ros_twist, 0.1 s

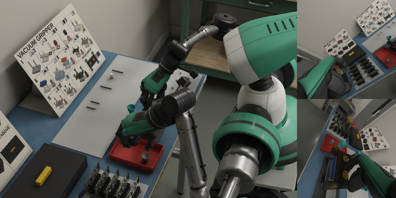R 436 -17 107, 15 -7 -99, 40 92 0, 26, tips 15 27 124, 24 68 125, 7 68 125, -10 40 65, -21 39 59. L 321 400 350, 0 0 -100, -100 0 0, 34, tips 15 -23 124, 24 -71 125, 7 -71 125, -10 -40 66, -21 -39 60. Base. Camera 28 1088 1169, 27 -70 -66, -93 -36 0

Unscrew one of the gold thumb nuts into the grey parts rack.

right_twist: {linear: {x: 0.000, y: 0.000, z: 0.000}, angular: {x: 0.01, y: 0.01, z: 0.04}}
right_gripper: {position: 0.021}
right_thumb: {thumb_x: 0.000, thumb_y: 0.000, thumb_z: 0.000}
right_index: {index_x: 0.000, index_y: -0.009, index_z: 0.000}
right_middle: {middle_x: -0.005, middle_y: 0.014, middle_z: 0.001}
right_ring: {ring_x: 0.000, ring_y: 0.000, ring_z: 0.000}
right_little: {little_x: 0.000, little_y: 0.000, little_z: 0.000}
left_twist: {linear: {x: 0.000, y: 0.000, z: 0.000}, angular: {x: 0.00, y: 0.00, z: 0.00}}
left_gripper: {position: 0.033}
left_thumb: {thumb_x: 0.000, thumb_y: 0.000, thumb_z: 0.000}
left_index: {index_x: 0.000, index_y: 0.000, index_z: 0.000}
left_middle: {middle_x: 0.000, middle_y: 0.000, middle_z: 0.000}
left_ring: {ring_x: 0.000, ring_y: 0.000, ring_z: 0.000}
left_little: {little_x: 0.000, little_y: 0.000, little_z: 0.000}
cmd_vel: {linear: {x: 0.000, y: 0.000}, angular: {z: 0.00}}
